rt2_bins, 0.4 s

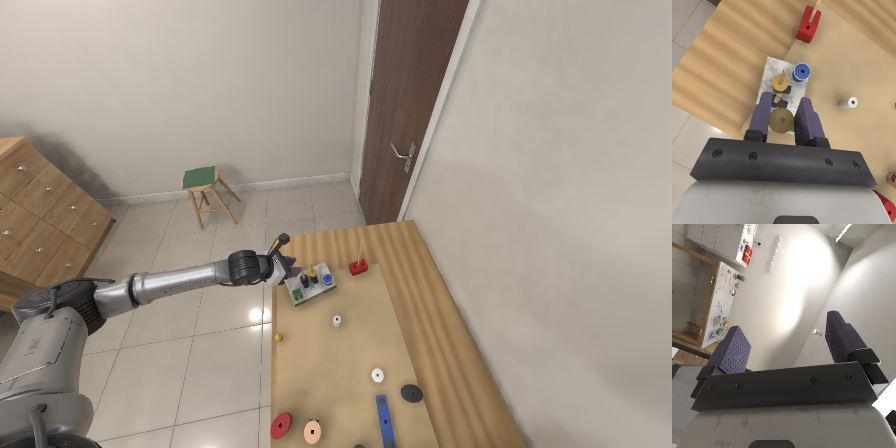R -157 -241 988, -85 49 -20, -41 -35 84, 94. L 484 306 181, 60 -38 -71, -53 -85 0, 31. Base. Head 25 51. Camera 229 32 833, 57 27 -78, 43 -90 0

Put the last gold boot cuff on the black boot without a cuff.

0 128 128 128 128 128 128 0 132 126 128 128 127 135 185 128 128 128 128 128
